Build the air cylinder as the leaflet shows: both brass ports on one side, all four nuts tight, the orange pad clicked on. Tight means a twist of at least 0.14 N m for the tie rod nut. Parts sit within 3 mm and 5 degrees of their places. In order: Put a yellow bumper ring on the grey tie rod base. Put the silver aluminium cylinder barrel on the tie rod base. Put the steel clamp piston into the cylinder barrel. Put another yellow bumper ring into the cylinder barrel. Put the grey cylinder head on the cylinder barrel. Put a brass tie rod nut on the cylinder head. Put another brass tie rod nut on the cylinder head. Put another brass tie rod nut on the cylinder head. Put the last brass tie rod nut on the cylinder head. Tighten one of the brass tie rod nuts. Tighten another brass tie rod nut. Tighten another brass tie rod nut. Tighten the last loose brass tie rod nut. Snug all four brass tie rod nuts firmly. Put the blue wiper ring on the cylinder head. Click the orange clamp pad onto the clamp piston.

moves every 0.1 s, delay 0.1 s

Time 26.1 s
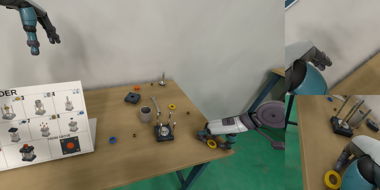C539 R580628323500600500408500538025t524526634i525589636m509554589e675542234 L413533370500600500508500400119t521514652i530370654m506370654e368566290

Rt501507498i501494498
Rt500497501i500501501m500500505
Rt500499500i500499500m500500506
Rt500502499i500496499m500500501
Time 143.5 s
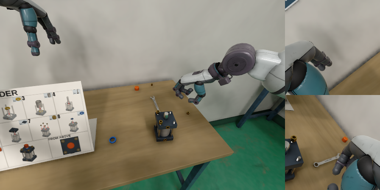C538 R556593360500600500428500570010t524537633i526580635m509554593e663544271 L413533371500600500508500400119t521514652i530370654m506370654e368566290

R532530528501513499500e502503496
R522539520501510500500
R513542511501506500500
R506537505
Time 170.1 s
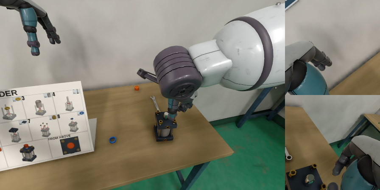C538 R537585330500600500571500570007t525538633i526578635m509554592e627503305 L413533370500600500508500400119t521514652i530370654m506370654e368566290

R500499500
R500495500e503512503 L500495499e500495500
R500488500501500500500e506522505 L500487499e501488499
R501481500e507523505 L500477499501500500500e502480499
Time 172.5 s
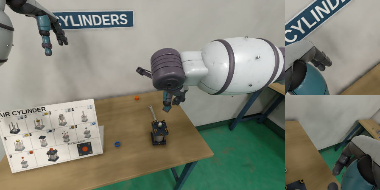C538 R535591346500600500571500570007t525538633i526578635m509554592e629534317 L412539386500600500508500400119t521514652i529370654m506374654e372572300

Li493500499m502562449
Lm503536448
Lm502512469
Lm501503488
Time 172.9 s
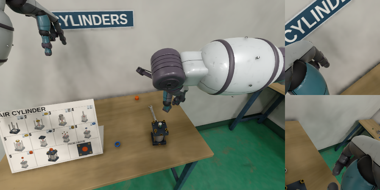C538 R535591346500600500571500570007t525538633i526578635m509554592e629534316 L412539386500600500508500400086t521514652i522371653m508444600e372572300

Lm500501496
hold
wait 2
Rt500500501i500502502m499500501
Rt500493508i499511512m499501512
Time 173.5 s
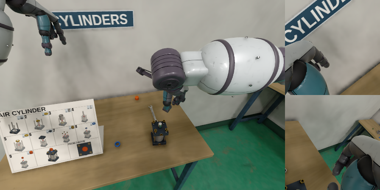C538 R535591346500600500571500570007t525538633i526578635m509554592e629534316 L412539386500600500508500400085t521514652i522370653m508446593e372572300

Rt500479518i499529520m498515539
Rt499462519i501540516m498541555
Rt500458510i504534506m498565545
Rt499473502i505522499m499555522
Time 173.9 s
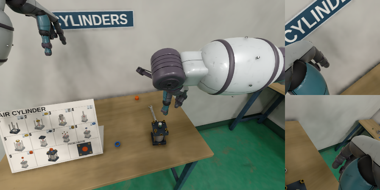C538 R535591346500600500571500570068t524509654i526615656m506580643e629534316 L412539386500600500508500400085t521514652i522370653m508446593e372572300

Rt498486498m500529505
Rt497494498m500516500
hold
hold
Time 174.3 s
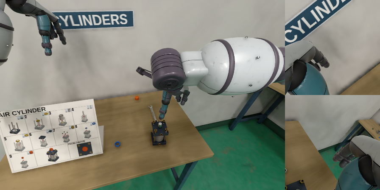C538 R535591346500600500571500570118t522488652i530628654m506623655e629534316 L412539386500600500508500400085t521514652i522370653m508446593e372571300

Rt500499500
Rt500507502i500498501m500499500 Lt500498500i500509502
R500502501500499501500t500511502i500495501m500495500 Lt500495501i500512502
R501506501499498503500t500512501i500492500m500492500e507497494 Lt500492501i500514501
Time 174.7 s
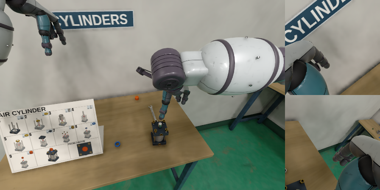C538 R535591346500600500571500570119t521489653i530627654m506629655e629534316 L412539386500600500508500400081t522512652i522376654m508446593e372571300

R504511502499495507500t500510500i500490500m500490500e519496484 Lt500491501i500511500
R506515503500492511500i500492500m500489500e530502475 Lt500490500i500510500
R508519503500490514500t500497499i500501500m500501500 Lt500490500i500510500
R509522503501489515500t500491498i500500499m500500499 Lt500489500i500511500
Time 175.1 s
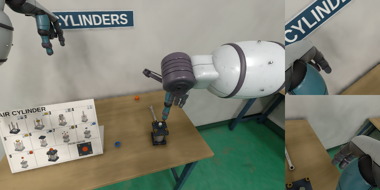C538 R536596347489599499564508576094t521502654i530616655m506617655e636533311 L412539386500600500508500400062t522501653i522391654m508446593e373571300

R509522505502489516500t500496500i500498500m500498500 Lt500489500i500511500
R509522505502489516500t500503500 Lt500489500i500511500
R509522504503489517500t500504500i500498500m500496500 Lt499489500i500511500
R508522504504490517500 Lt500489500i501511500
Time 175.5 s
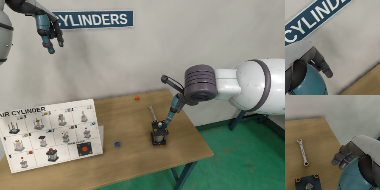C538 R538605348470595496549519585097t521498654i530615655m506616655e650542295 L412538386500600500508500400041t522487653i522405654m508446593e372571300

R509523504504490517500t500503500m500499500 Lt500490500i501511500
R509523504504490516500i500498500m500498500 Lt500490500i501509500
R509523504505490517500t500508501i500494501m500497500 Lt500490500i500504500
R508523504506491517500t500501500i500501500m500501500 Lt500490500i500503500
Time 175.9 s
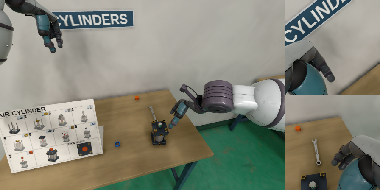C538 R540614350450587494531523592092t521501654i530613655m506613654e662549278 L412538386500600500508500400022t521475653i523418655m508446593e372571300

R508524504506491517500m500502500 Lt501500500
R509524504507492517500t500497499m500502500 Lt501493498i502511498m500500498
R509524504507492517500i500501500 Lt500499500i500501500m500499500
R508525504507493517500 Lt500496500m500500501
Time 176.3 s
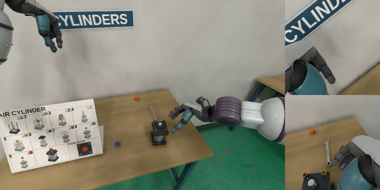C538 R543623351433574494513520597092t521502653i530614655m506614654e667553265 L412538386500600500508500400012t522467652i524424654m508446592e372571300

R508525504508493517500 Lt499498501m500500501
R508525504508493516500 Lt500495499i501505499m500500499
R508524504508494516500 Lt501488497i502513497m500501496
R507522505508495515500 Lt500499500i500499500m500501500
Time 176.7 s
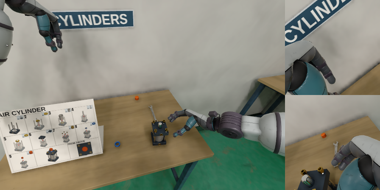C538 R545632353419558492499511599092t521502653i530614655m506614654e669556260 L412538386500600500508500400008t522463653i524424654m508445592e372571300

R506519504507496513500 Lt500503501i499493501m500500501
R505514503505497510500 Lt499506502
R503511501503498507500 Li499496501
R502507501
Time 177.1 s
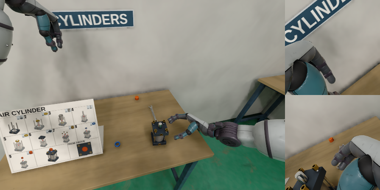C538 R546638354411545492492502600092t521501653i530614655m506614654e667555266 L412538386500600500508500400009t522463653i524421654m509446592e373571300

R501503500501500502500
hold
R500500500
hold
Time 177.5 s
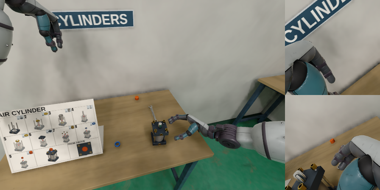C538 R547640354410542492492500600092t521502653i530614655m506614654e666557267 L412538386500600500508500400012t521465653i523419655m509446592e372571300

R499501500 L501501500
R494503500 L505504499500501500500e494496495
R488506499 L511508497500502500500e488493490
R480510498 L521516495500505500500e482491485
R474513498e493524507 L531525492500507500500e479490482
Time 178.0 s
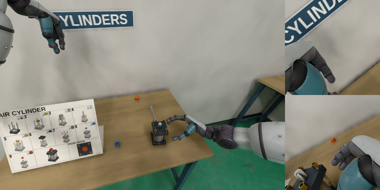C538 R543642354410542492492500600092t521501653i530614655m506614654e665559269 L415541385500600500506500400011t521465653i523419655m509446592e370570298

R471514498e492529506 L539532490500508500500e480491482
R473513498 L543533489500509499500e490501489
R478511498 L545534489500510498500e501514497
R484509499t500502500i500499500m500498500 L546535489500510498500e508521502
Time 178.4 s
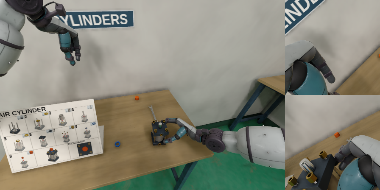C538 R532647353410542492491500600092t521501653i530614655m506614654e662569272 L431553381499600500494500400011t521465653i523419655m509446592e364567292

R488505500t500505500i500495500m500495500 L545535489499509499500
R492504500t500509500i500492500m500491500 L545535489500509499500
R496503499t500511500i500490500m500490500 L545535489500510499500
Rt500511500i500489500m500489500 L545535489500510500500
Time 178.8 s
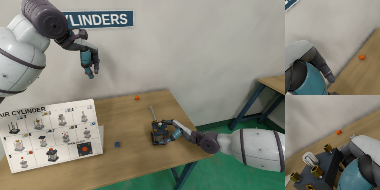C538 R527649353410542492491500600079t521508653i530608655m506607654e660575273 L449567376500600500481500402011t521465653i523419655m509446592e367576294

Rt500511500i500489500m500489500 L544534489499510500500
Rt500510500i500489500m500489500 L544534489500509500500
Rt500509500i500489500m500489500 L544534490500509499500
Rt500498500i500499500m500497500 L545534489500509499500
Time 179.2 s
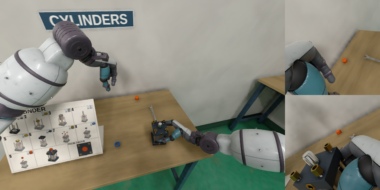C538 R527650353410542492491500600054t521520653i530594655m506595655e660575273 L467582372499600500468500405011t521465653i523419655m509446592e374585296

Rt501507499i500496499 L544534489500509499500
Rt501518497i500491498m500496498 L544534489500510500500
R500501499t502526495i500485497m500493497 L544534489500510500500
R500503500t502524496m500492498 L545534489500510499500e521518504
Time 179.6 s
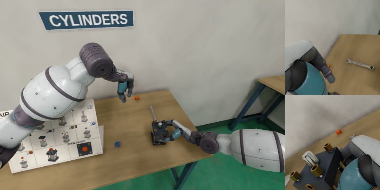C538 R527650353410542492491500600053t522521653i530593654m506594655e660575273 L483594368499600500457500410011t521465653i523419655m509446592e382594298

R500505500t502526495i500482497m500489498 L545534489500509499500
R500506500i499483497 L544534490500509499500
R500506500499500499500t501526495 L542534490500509499500
Rt500526495 L539531491500508499500
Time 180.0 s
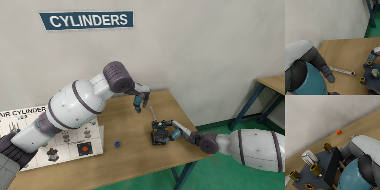C538 R527651353409542492491499600051t523521653i531592654m506593654e659576274 L502608364499600500446499416011t521465653i523419655m509446592e392602301

L532525493500507500500
L525519495500505500500
L517512497500504499500
L510508498
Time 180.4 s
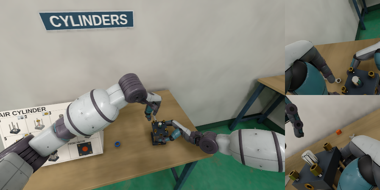C538 R527651353410542492491500600051t523521653i530592654m506593654e659576274 L516620360499600499437499422011t521464653i523419655m509446592e400608302

L504504500
hold
hold
Rt498526495 L500499501
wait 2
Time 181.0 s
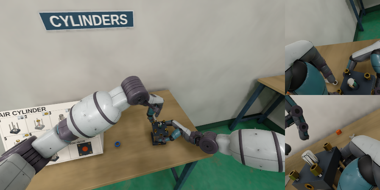C538 R527650353410542492491500600051t523521653i530592654m506593654e660576274 L518621359500600499436500423011t521464653i523419655m509446592e402609302

hold
L500500502
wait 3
R500507499 L496499505t500495500i500504500
R500509499 L492500509t500494500i501505500
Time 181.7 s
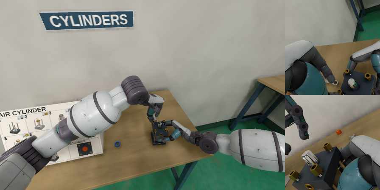C538 R527650353410542492491500600051t523521653i530592654m506593654e660576274 L518621360500600499436500423011t521464653i523419655m509446592e402609302

L490505511501499500500t500494500i501505500
Rt501526495i499483497 L492512510t500495500i501505500
L495513507t500499500i500501500
L498510504t501493498i501507498m500500499
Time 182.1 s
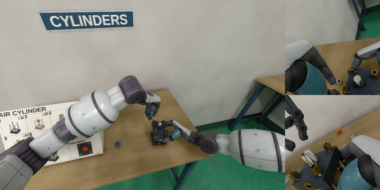C538 R527651354410542492491500600051t524521653i530592654m506593654e659576274 L515623363500600500437500423002t522458653i524425655m509446592e400609301

L500506501t500499500i500502500m500500501
Lt500497499i500503499m500500501
Lt500493498i501507498m500500497
Lt500501500i500499500m499500500
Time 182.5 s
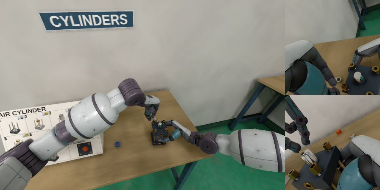C538 R527651353410542492491499600051t525521653i530592655m506593654e659576274 L515626364500600500437500423000t522455653i524429654m509446593e399610299

L500501501t500499500i500500501m500501500
R500508500 L499506501t500496499i500504499m500500498
R500509500 L499512501t501490497i502510497m501500496
L499514501499499500500t499504501i499497501m500500501
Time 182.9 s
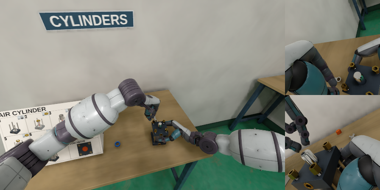C538 R527651353410542492491499600051t525521653i531592655m506593654e659576274 L515626364500600500437500423000t522452652i525432654m508446592e399611299

R500509499 L500511500e498502498
L499506496
L498503492t500502501
L505501490
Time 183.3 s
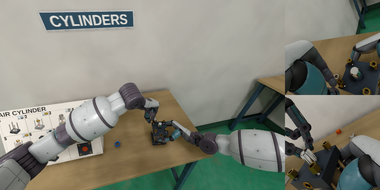C538 R527651353410542492491499600050t526521653i531592655m506593654e659576274 L514631363500600500437500422000t521455653i524429655m508446592e398612298

L513501491
L518501488
L519501484i501505499
L516501495i501509498
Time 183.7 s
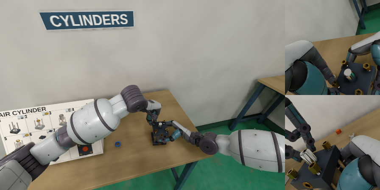C538 R527651353410542492491500600050t526521653i530591655m506592654e660576274 L517631360500600500438500422000t521455653i523423656m508446592e401613298

L512501510i501507498
L501500516i500501500
L489501513i500498500
L483500514
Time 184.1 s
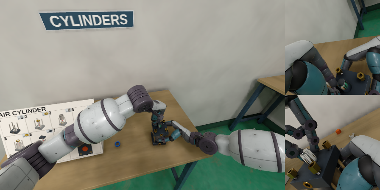C538 R527651353410542492491499600050t526522653i531592655m506593654e659576274 L522631360500600499437499422000t523456654i524431655m508446592e405614300

L483501516t494497499i500499500
L484500507t492495498
L487501494t495492497
L498501487t500498499
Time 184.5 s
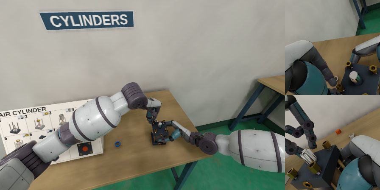C538 R527652354410542493492499600050t526522653i530592655m506593654e660576274 L517631364500600500437500422001t522458654i524429655m508446592e401612299

L511501488
L517501487t502501501
L519501485t501501501i501505499
L516501496i501508498
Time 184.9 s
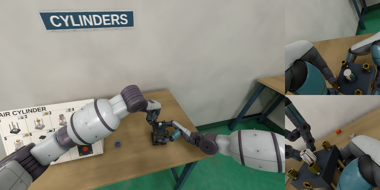C538 R527652353410542492491499600050t526522653i530592655m506593654e660576274 L518631359500600500438500422000t521454653i523422656m508446592e401614297

L512501510i501507498e512496510
L501500516i500501500
L489501513i500499501
L484501514
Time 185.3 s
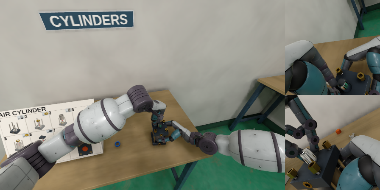C538 R527652353410542492491499600050t526522653i530592655m506593654e659576274 L522631360500600499437499422000t523457654i524431654m508446592e404613300

L483501516t494498499i500499500
L483501507t491496498
L486501494t493492497
L498502487t499497499
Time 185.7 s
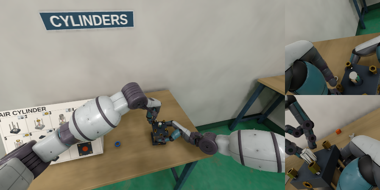C538 R527652353410542493492499600050t527522653i530592655m506593654e659576274 L516630364500600499437500422000t521457654i524429655m508446592e400612299

L511501489t501500500
L518501487t502501501
L519501485i501506499
L516501496i501508498
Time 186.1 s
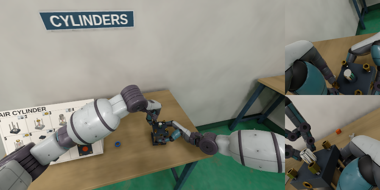C538 R527652353410542493491499600050t527522653i530592655m506593654e660576274 L517630360500600500438500422000t520455653i523423656m508446592e401614298

L512501510i501506498
L501501515i500501500
L489501513i500498501
L484501514
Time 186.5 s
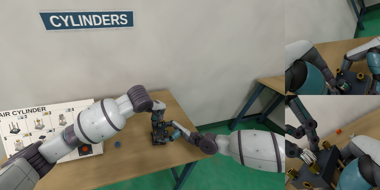C538 R527652353410542492491499600050t527522653i530592655m506593654e659576274 L522631360500600499437500422000t523456654i524431654m508446592e405614300

L483501516t494498499i500499500
L483501507t491496499
L486501494t493492498
L498502487t499497499e493500495
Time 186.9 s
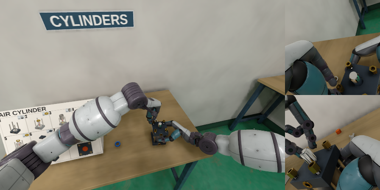C538 R527652353410542493492499600050t527522653i530592655m506593654e660576274 L516630364500600500437500422000t521457654i524429655m508446592e401613298

L511501489t502500500
L518501488
L519502485i501505499
L516501495i501508498
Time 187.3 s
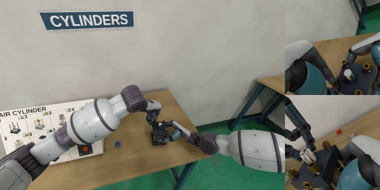C538 R527652353410542492491499600050t527522653i530591655m506593654e660576274 L518631359500600500438500422000t521455653i523422656m508446592e401613297

R501506500 L512500510i501506498
L502500516i500501500
L490501513i500499501
L483501514i500498501
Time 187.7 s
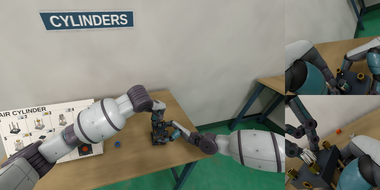C538 R527652353410542492491499600050t527522653i530592655m506593654e659576274 L522631360500600499437500422000t523457654i525430654m508446592e405614300

L483501517t494498499i500499500
L489501515t492496499
Lt493492498
Lt498496499
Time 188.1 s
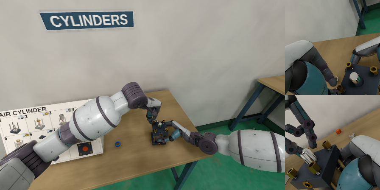C538 R527652353410542493492499600050t526522653i530592655m506593654e660576274 L517630365500600499437500422000t521458654i524429655m508446592e402612299

Lt501499500
Lt502501500
Lt502501500
L500502501
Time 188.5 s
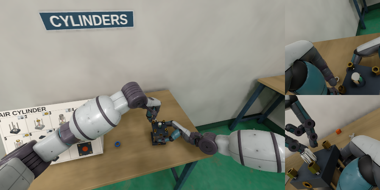C538 R527652353410542493491499600050t527522653i530592655m506593654e659577274 L517631365500600500437500422000t521455653i524429655m508446592e401612299

hold
L500502501
hold
hold
L494501493
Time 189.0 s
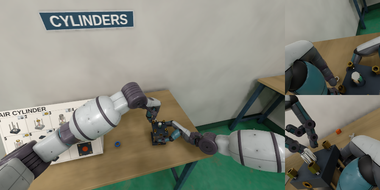C538 R527652353410542493491499600050t527522653i530592655m506593654e659577274 L517631365500600500437500422000t521455653i524429655m508446592e401612299

L490501486
L498501485
L511501489
L518501488
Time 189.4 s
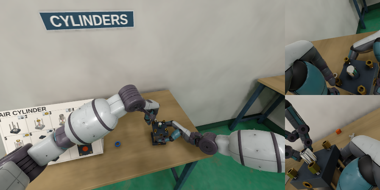C538 R527652353410542493492499600050t526522653i530592655m506593654e660577274 L515631361500600500438500422000t521455653i524426656m508446592e399613297

L519501485i501505499
L517501495i501509498
L516501506i502514497e513497510
L505501511i503517496
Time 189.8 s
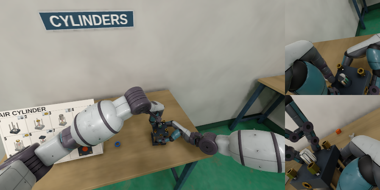C538 R527652353410542493491499600050t527521653i530591655m506592654e660576274 L521631359500600500438500421002t521455653i523419657m508446592e403615298

L492501510i503515496
L485501513i502513496
L483501515t495495499
L483501507t493494499i500501500
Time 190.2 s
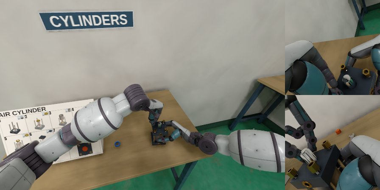C538 R527652354410542493492499600050t527522653i530592655m506592654e659577274 L519631362500600500437500422001t527461655i525432654m508446592e402613300

L484502496t492490498i500501500
L498501488t497495498i499496501
L511501488t501500500i499497501
L518501487t502502500i500497500
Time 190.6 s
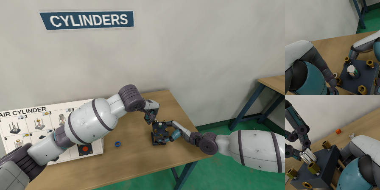C538 R527652353410542493492499600050t526521653i530591655m506592654e660576274 L515631361500600500438500422000t519453653i524430655m508446592e399613297

L521501485i500501500
L519501495i501507498
L516501506t500501500i502511497
L505501511i502513497
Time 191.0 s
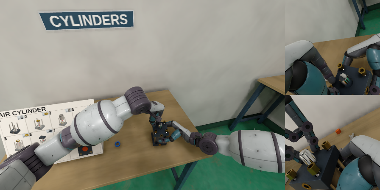C538 R527652353410542492491500600050t526520653i530590655m506591654e659576274 L520631358500600500438500422002t521455653i523419657m508446592e402614298

L492501512i502512497
L485501515t499492498i501507498
L484501517t498489497i501504498m500500498
L484501507t498486496i501504498m500501496
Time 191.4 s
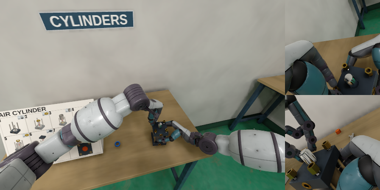C538 R527652354410542493492500600050t526520653i530590655m506591654e659577274 L518631363500600500437500422001t523461654i525432654m508446592e402613299

L488502493t500488497i501505499
L499502487t501492497i501506498m500500496
L511500488t501492498i501507498m500500496e505501502
L517500488t499505502i499495502m500499505
